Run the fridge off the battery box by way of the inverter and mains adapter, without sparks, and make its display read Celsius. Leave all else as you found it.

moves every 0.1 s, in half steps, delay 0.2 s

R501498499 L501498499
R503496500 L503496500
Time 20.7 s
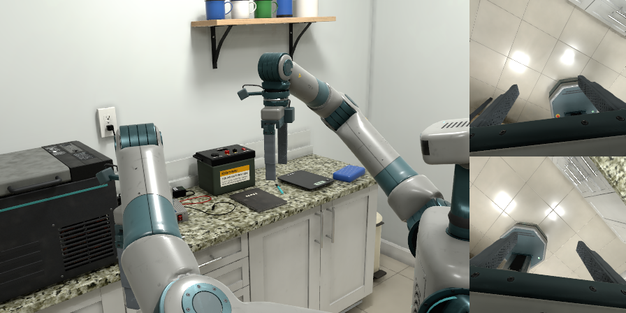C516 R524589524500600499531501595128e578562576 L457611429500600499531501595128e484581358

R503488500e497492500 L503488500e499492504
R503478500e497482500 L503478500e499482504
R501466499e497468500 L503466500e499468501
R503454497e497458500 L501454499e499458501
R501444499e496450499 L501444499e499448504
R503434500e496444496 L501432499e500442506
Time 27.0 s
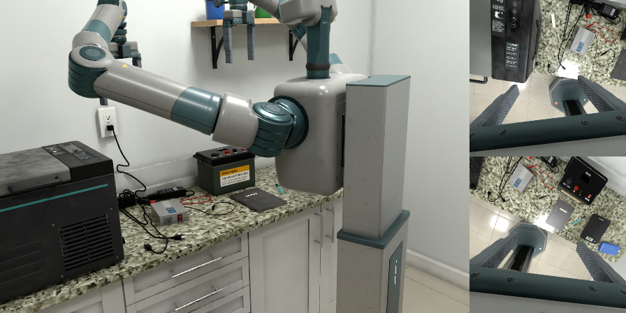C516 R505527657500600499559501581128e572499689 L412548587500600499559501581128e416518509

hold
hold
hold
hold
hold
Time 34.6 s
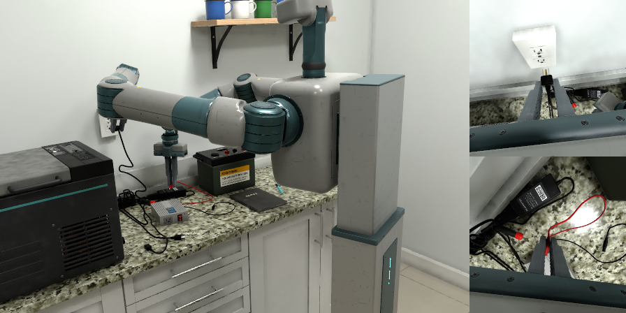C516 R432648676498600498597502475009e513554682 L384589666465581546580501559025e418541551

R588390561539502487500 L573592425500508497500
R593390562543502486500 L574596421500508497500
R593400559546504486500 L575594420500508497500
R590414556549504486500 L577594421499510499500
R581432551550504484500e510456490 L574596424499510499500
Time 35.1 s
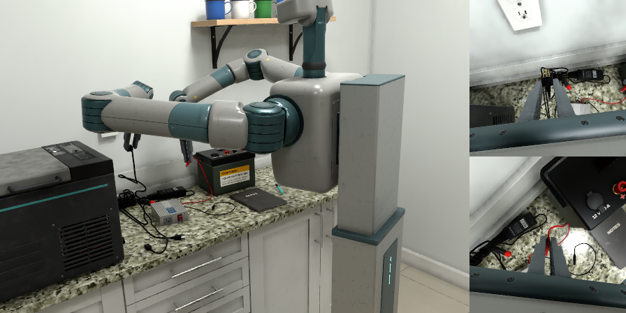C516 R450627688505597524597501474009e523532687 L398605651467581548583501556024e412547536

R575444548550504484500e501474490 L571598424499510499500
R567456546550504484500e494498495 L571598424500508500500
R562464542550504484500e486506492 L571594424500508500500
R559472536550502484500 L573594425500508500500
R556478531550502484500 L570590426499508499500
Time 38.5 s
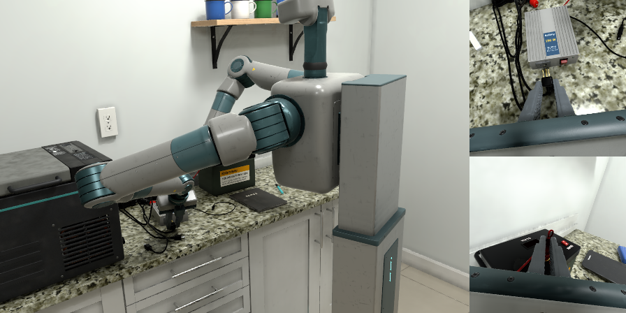C516 R487618710530517594595500469009e508538675 L437667613477581553592500540024e412588506

hold
R503512500
R503522500
R503522500
hold
hold
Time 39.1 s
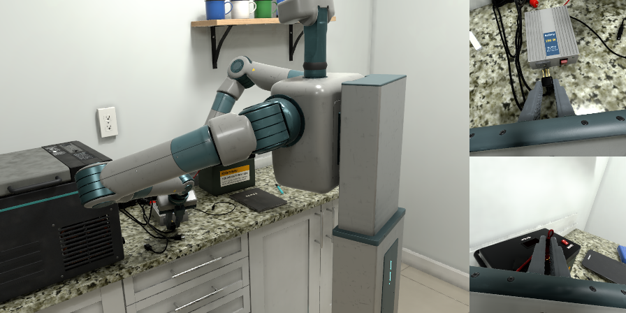C516 R487620710530517594595500469009e508539675 L437667613477581553592500540024e412588506

hold
hold
R504504501
R504500501499500501515
R504500501499500501512
hold
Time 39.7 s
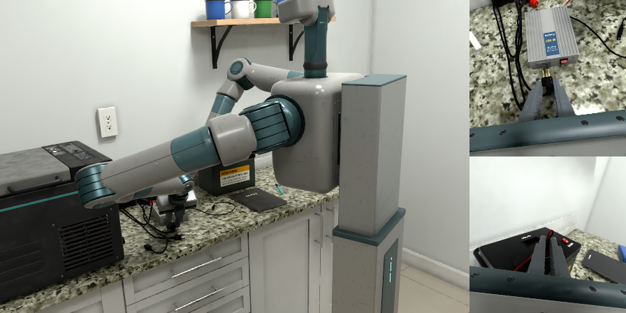C516 R487620710530517594595500469009e508540675 L437667613477581553592500540024e412588506

R501496499500500500500
R498496493
R486492457
R472484416497498500500
R458460398487494502500
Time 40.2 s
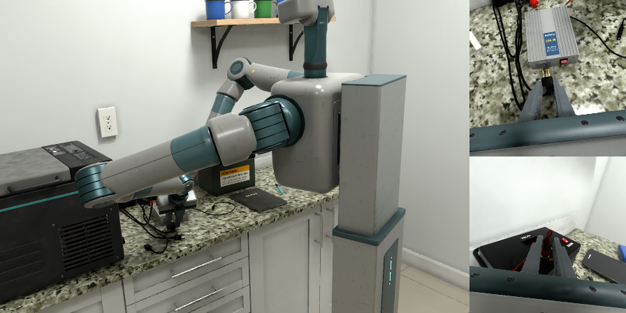C516 R488620710530517594595500469021e508540675 L437667613477581553592500540024e412588506

R452434405478488506500
R447418425466482510500
R441418437459478511500
R433432440456478509500
R424450435455476507540
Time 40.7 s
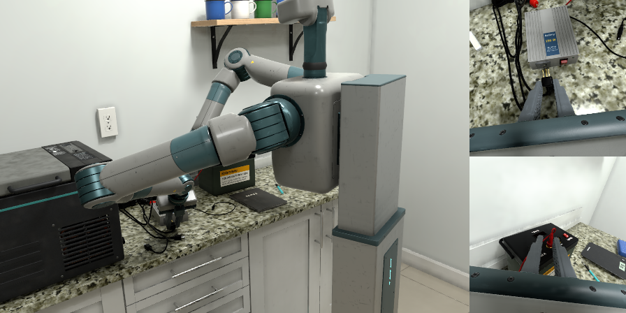C516 R479612694524527593597500475021e506531670 L437667613477581553592500539024e412588506

R413470426456476506540
R407484418455476504540
R402496414455476504540
R402504411453476503540
R408514414455476501540
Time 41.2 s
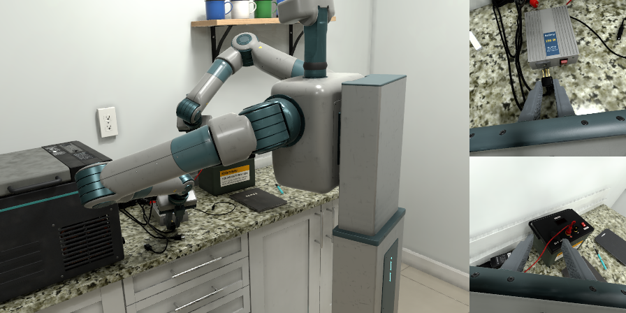C516 R462602678507558581600499492061e511517670 L437667613477581553592500540024e412588506

R414524417453476500540
R420538422455476499540
R425552427453476497527
R434570436455476496500
R444586442454476493500
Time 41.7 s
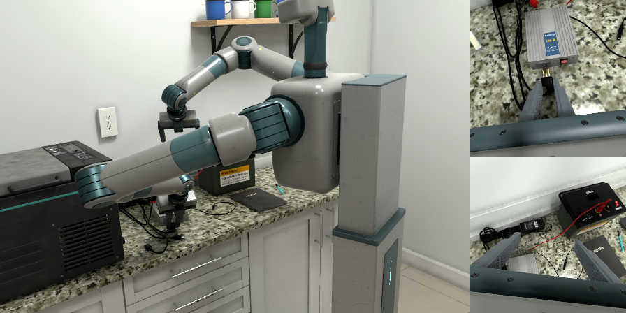C516 R443606661495581559600500509128e510520670 L437667613477581553592500540024e412588506

R459602453454476493500
R469614460456476492500
R476622467456476492500
R481628468456476489500
R485632469457478487500
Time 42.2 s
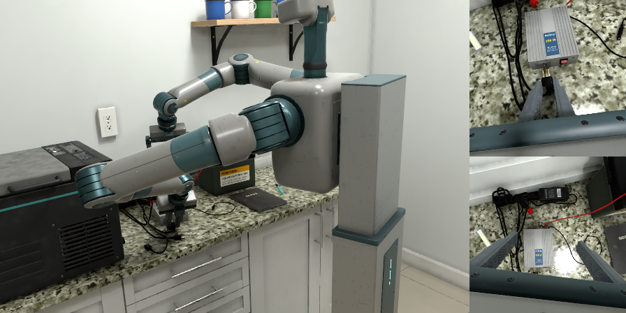C516 R433625651493595529597500525128e507535673 L437667613477581553592500540024e412588506

R488630472463480487500
R489620479473484491500e484600485
R491600486483490495500e487580482
R494566492490494499500e491548486
Re494526492
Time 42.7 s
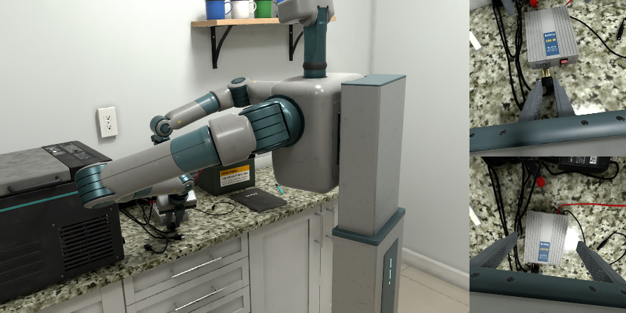C516 R429650646499600503592500539128e506557675 L437667613477581553592500540024e412588506

R500512500
hold
hold
hold
R515520473500500500494
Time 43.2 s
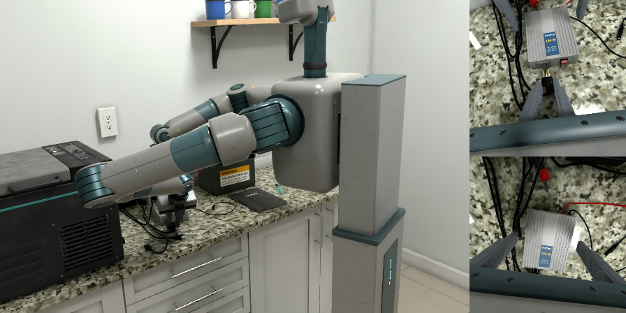C516 R428657645499600500591501540128e505563673 L437667613477581553592500540024e412588506

R527542448
R528564447499500499500
R519570465
R511552485
R504528496500500500500
R503510500
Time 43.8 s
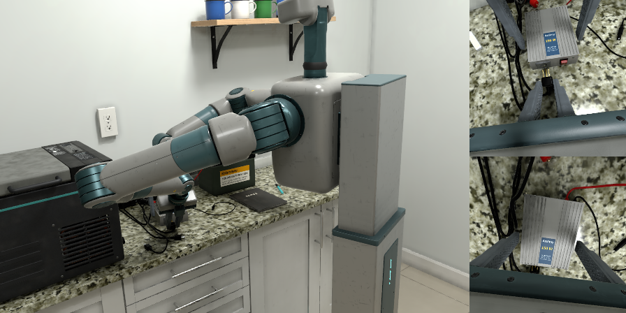C516 R432665638500600500592500540122e504568672 L437667613477581553592500540024e412588506

R501502501500500500460
R501500501500500500460
R503498500500500500460
R503498500500500500490
R503498500500500500490
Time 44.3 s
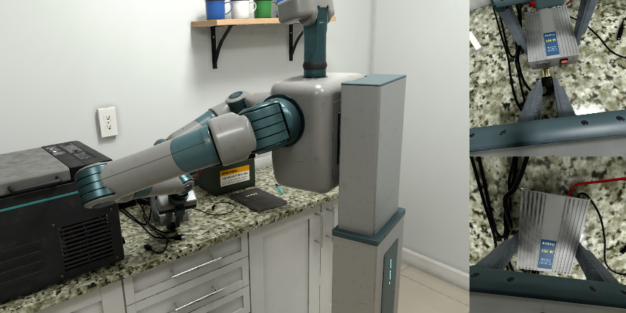C516 R432669638500600500592500540107e504570671 L437667613477581553592500540024e412588506

R501502501500500500490
R501504501
R501506501
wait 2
L493510504497498497500
L486512512
L482512519496496499500
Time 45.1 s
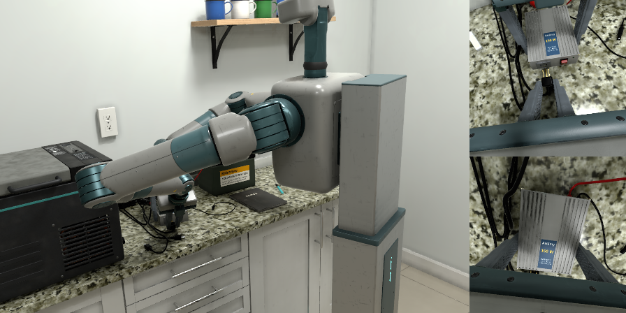C516 R432669638500600499592500540108e504570671 L437667613477581553592500540024e412588506

L482512519
L486512515
hold
hold
hold
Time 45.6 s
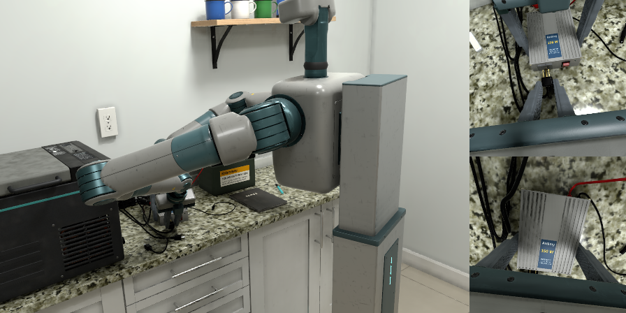C516 R432669638500600499592501540108e504571671 L436667615477582552591500540024e412587509

R505506491 L485514519
R508506488 L481516529
L477518536
L476516540
L477514539
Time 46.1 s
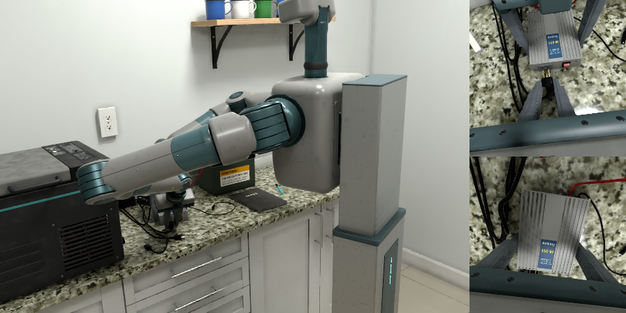C516 R432669639499600500592501538108e504571671 L435667616477583551591500540024e412587510

hold
hold
hold
hold
R507506487497496497500 L489506509503504503500
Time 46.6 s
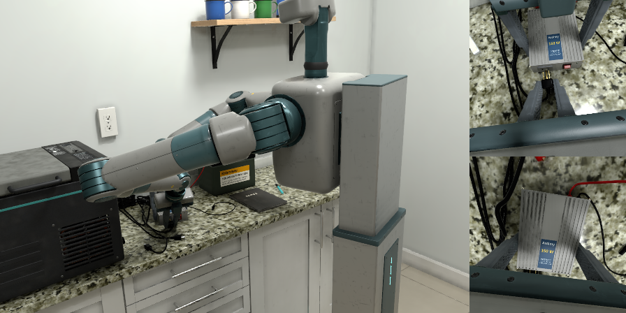C516 R432669640499600501593501537108e504570671 L434668618478584550591500541024e412586512

R503506497497500497500 L496502493504506501500
R503506500 L498502484503506503500
L501502482
hold
L501502490500500500500
hold
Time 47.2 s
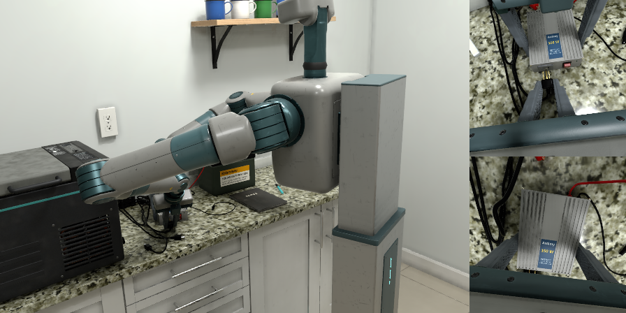C516 R432669640499600500593500537108e504570671 L434668617479582553593500537024e412587509

hold
hold
hold
L499500501
L499500504497500500500
L499498507
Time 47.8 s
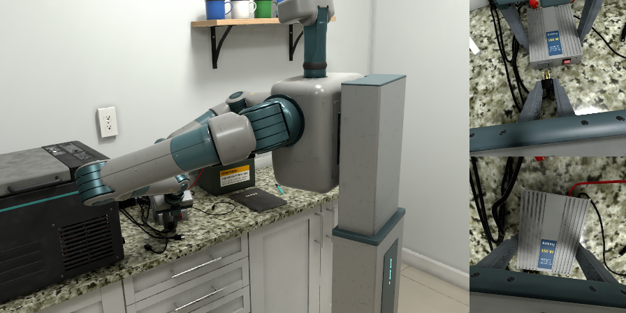C516 R431669640499600500593501537108e504570671 L434668616479582553593500537024e412587508

L496498507497500500500
L497498506
hold
hold
hold
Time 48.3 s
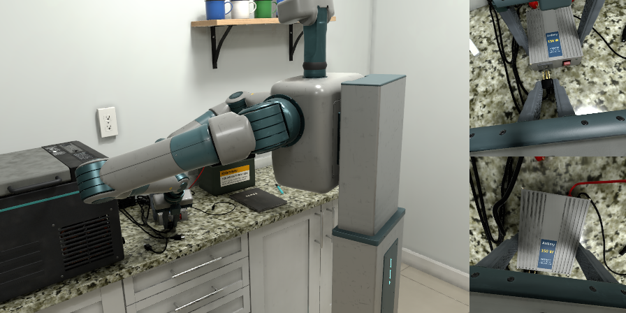C516 R431669640499600500593501537108e504570671 L434668617479583552593500537024e412586509

hold
L497496506
L497494509
L496494513
L496496513
L496498513
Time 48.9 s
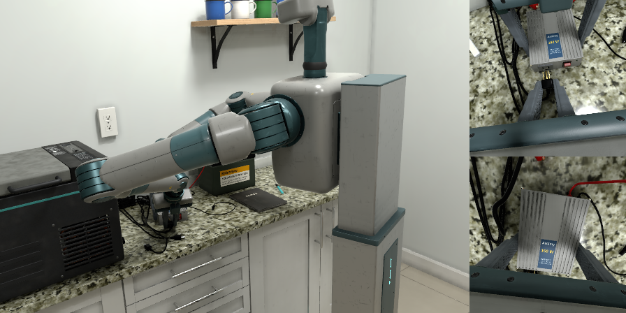C516 R431669640500600500593501537108e504571671 L434668617479583552593500537024e412586510

L496498513
L496498510
hold
hold
R504506498500500500500
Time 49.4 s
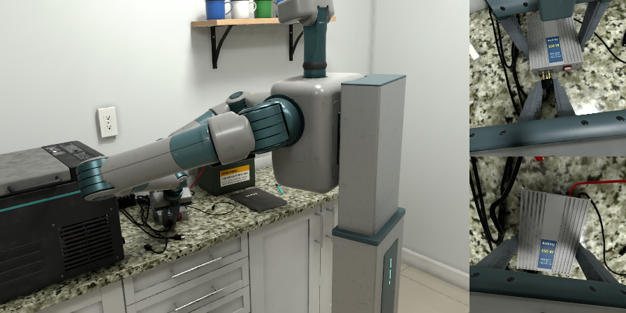C516 R431669640500600500593501537108e504571671 L433667619479583551593500537024e412585512

hold
hold
L495500509
L492502514
R504506496 L488506522
R504506493 L487510526
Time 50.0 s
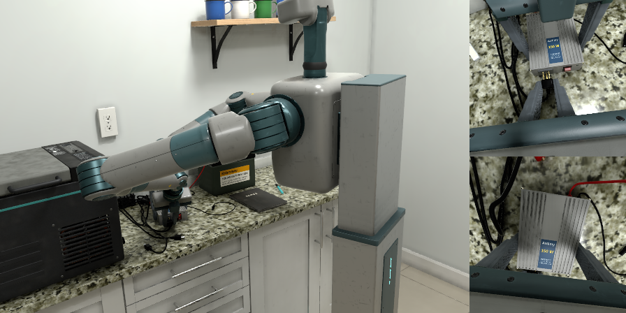C516 R431669640500600500593501537108e504571672 L433667620479583552593500537024e412585512

R505506489 L484512532
R505506486 L481514535
R506506481 L483514533
hold
hold
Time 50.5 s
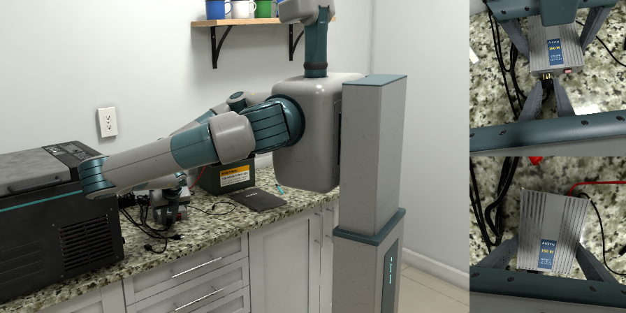C516 R431669642499600501594501534108e504571671 L432667622480583552593500537024e412585514

hold
R507506487497496497500 L491508513500502500500
R505506494497500497500 L494504503496504499507
R506506497 L494500500493504499500
L496496499
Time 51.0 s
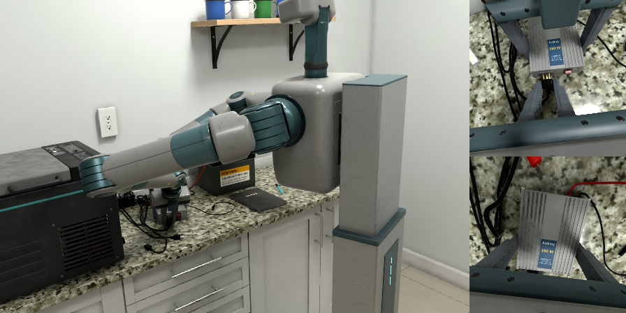C516 R431669642499600501594501534108e504571671 L432668622480584550593500536024e412584515

L497492497494502500500
L499490499496500499500
L499490499
hold
hold
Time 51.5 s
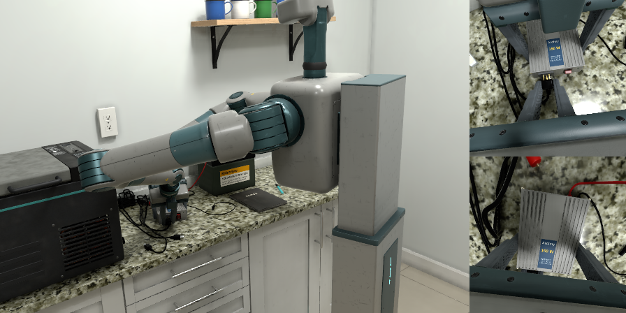C516 R431669642499600500594501533108e505571672 L431667622483587547594500534024e411581517

hold
hold
L497494500501500501490
hold
hold
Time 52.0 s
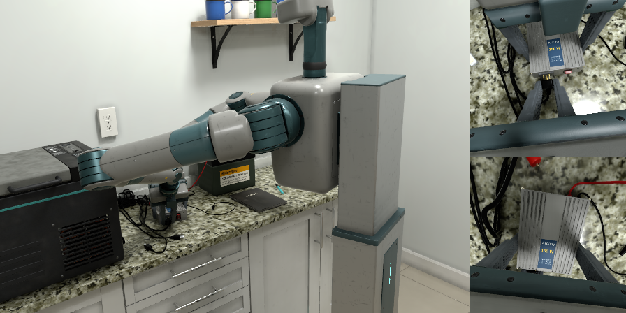C516 R431669642499600500594501533108e504570672 L431667622484587546594500534024e411580517

hold
L500494500
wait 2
R506502500499500499514 L499496501
R504498501499502499508 L499500501
R499496510
R494494519
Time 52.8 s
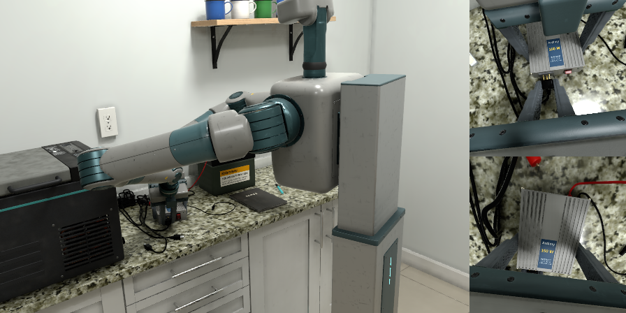C516 R431669642499600500594501533108e505571672 L431667622484587546594500534024e411580517

R490496529 L501500499497500500500
R490498531500500500460 L501498499491500497500
R494498524501500501460 L500500500487500496500
R498500520501500501490 L500500497486500495500
R502502510501500501490 L500498500486500495500
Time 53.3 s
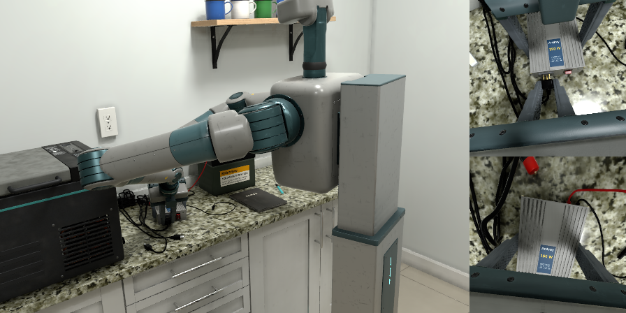C516 R430669645500600499595500533107e505571672 L431667623484587546594500534024e411580518

R502506504501500501490 L500498500486502495500
hold
hold
hold
L503500500
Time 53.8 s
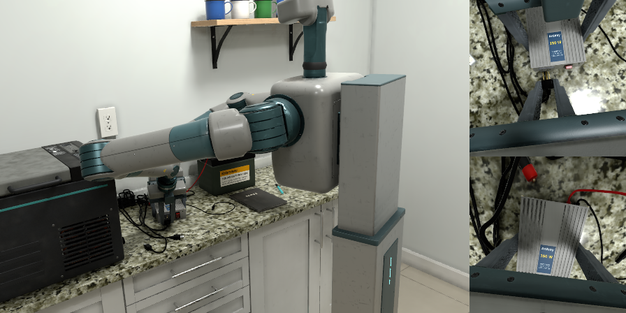C516 R429669647500600499595500532108e505571672 L431667622487592537594500533024e410576523

hold
hold
hold
hold
L501500501
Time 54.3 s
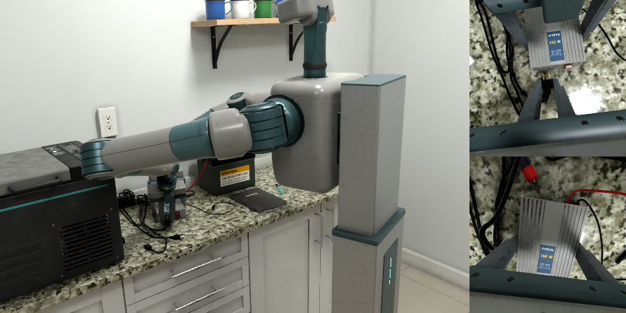C516 R429669647500600500595500532108e505571672 L431667622487592536594500533024e410576523

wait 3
L504496501504500501500
L506494500507500504500
L506494500
L504496501504500501500
hold
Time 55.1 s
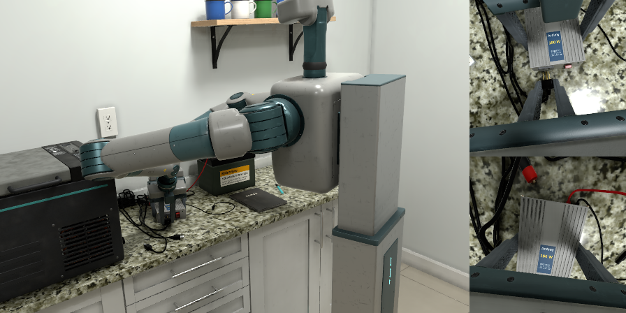C516 R429669647499600500595501532108e505571672 L431667622486592538594500533024e410576523

hold
hold
hold
hold
L500500506e500496508
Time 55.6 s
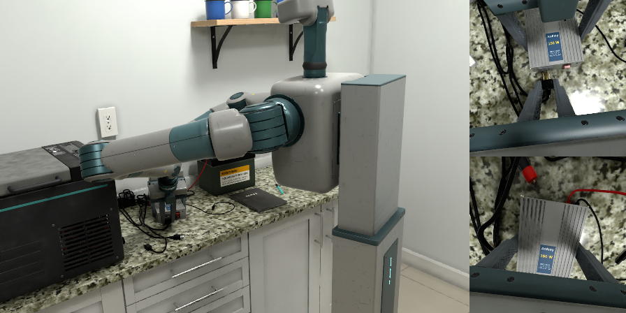C516 R429669647499600500595501532108e505571672 L431666623486591539594500533024e410577522

L498500511e500494514
L495498517
L494498519
L496498516
R503506497
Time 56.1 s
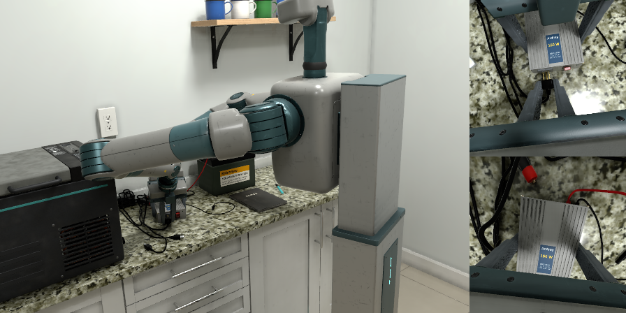C516 R429669647499600500595501532108e505571672 L431667624486591539594500533024e410576523

R503506497500498500500
hold
hold
L500498503
hold
hold
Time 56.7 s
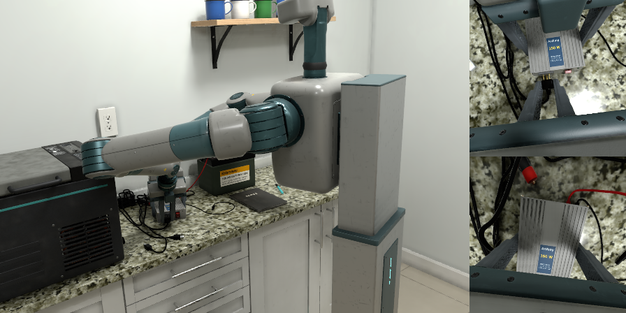C516 R429669648499600500595501532108e505571672 L430667625486591539594500533024e411576525

hold
R505506491 L499498507
R507506487499498499500 L496500510
R509506481499496499500 L495502514
R511506477 L495502517
R512506473497494497500 L495504517
R512506470 L492504520
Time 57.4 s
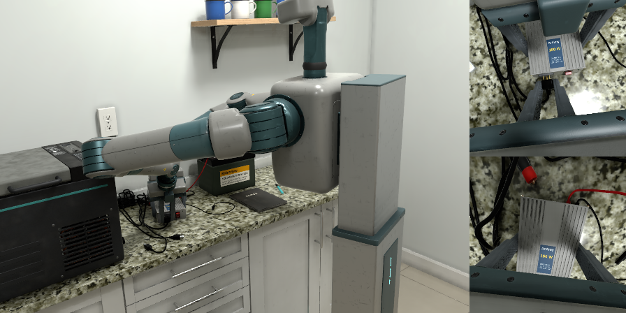C516 R429669648499600500595501532108e505571672 L430667626487591539594500533024e411576525

R512506470
hold
R509506470494492497500 L491506519
hold
hold
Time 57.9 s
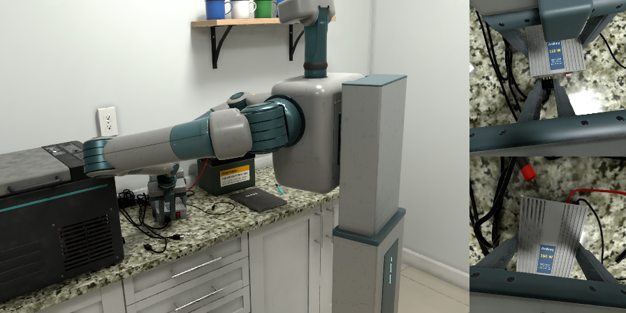C516 R430669647499600501595501532108e505571672 L430667626487591538594500533024e411575526

R510506471
hold
L489508520
L489510520506500503500
L489512523
L488514522
L491518519506500503500
hold
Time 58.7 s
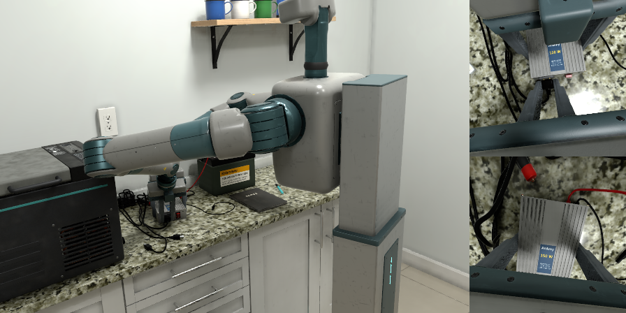C516 R430669647499600501595501532108e505572672 L430667627487591539595500532024e411576526

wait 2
R505506489496496499500 L495512506501498501500
R503506500499500499500 L497506494499498501500
R501506501 L497504492
hold
R503506503499502499500
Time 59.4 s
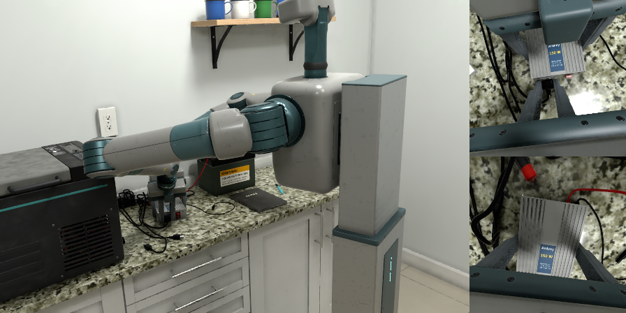C516 R430669647499600501595501532108e505571672 L430667627487591540595500532024e411576526

hold
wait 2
R503502503 L497504494
R503500503499500499516 L497506497499498501520
L496506499
hold
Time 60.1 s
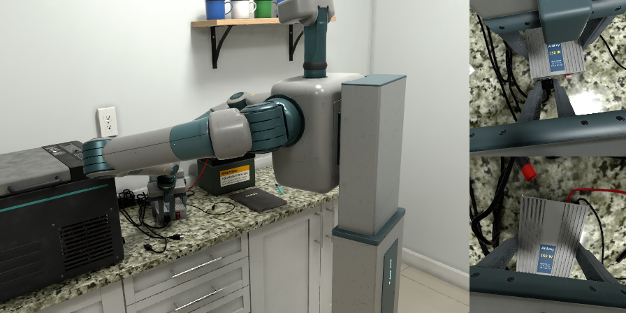C516 R430669647499600501595501532108e505571672 L430667627487591540595500532024e411576525

hold
R501490499 L503494497
R501454499 L509464478
R507414501500502500500 L515432454499496499508
R531390510497510500500 L526426420499492499500
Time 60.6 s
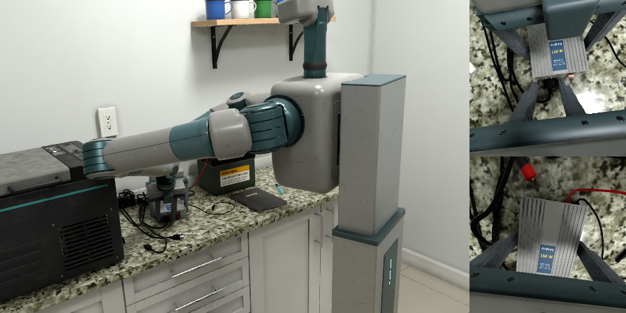C516 R430669647500600500595500532124e505571672 L429667626486591539594501533044e411576525

R563388518493518499460 L532442390496488499500
R589402525489526498460e570434577 L535468371496484499500
R603416531487530496460e589446581 L534482364494482497500
R614440536486534495460e600464583 L529488360494482497500
R620466538484536496473e610482581 L519488359493480496500
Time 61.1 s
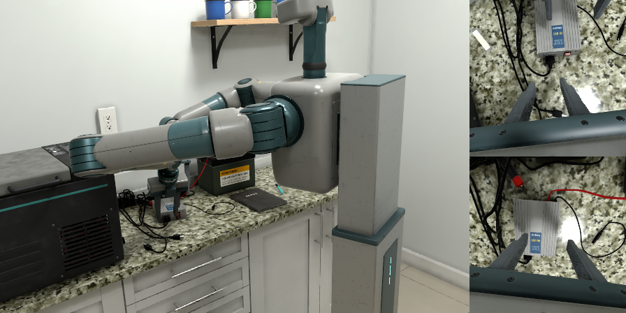C516 R439649650500600497597501522081e513559682 L434656608484591537592500539052e408570513

R624504540484536496500 L496486367493478496500
R620538538486534498500 L466490381493476496500
R607566535487530499500 L433506413493478496500
R589580528490524499500 L412524445494480497500
R561584519492516500500 L424546473496486499500
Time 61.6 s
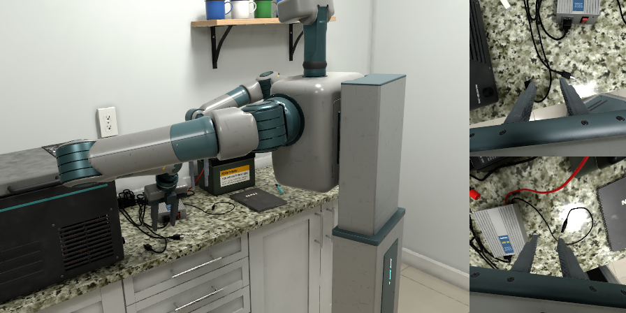C516 R462647657499599487600501498042e535555698 L433654582481593531585500552052e410568490

R539582514496510499500 L447560486e503518497
R520558508 L476548494
L491528497
hold
hold
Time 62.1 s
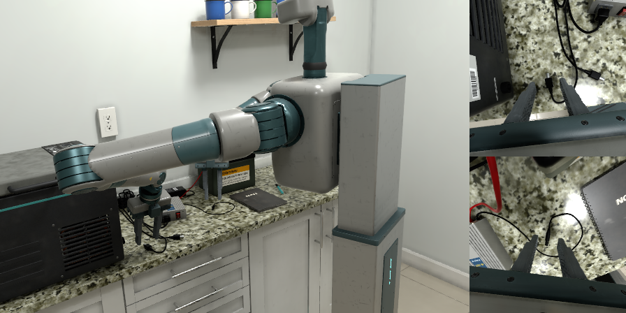C516 R472662661498599483599500488042e547565703 L421663577480594527581500559052e411569482

hold
R501500499
hold
L501498499
hold
R501498499 L501496499
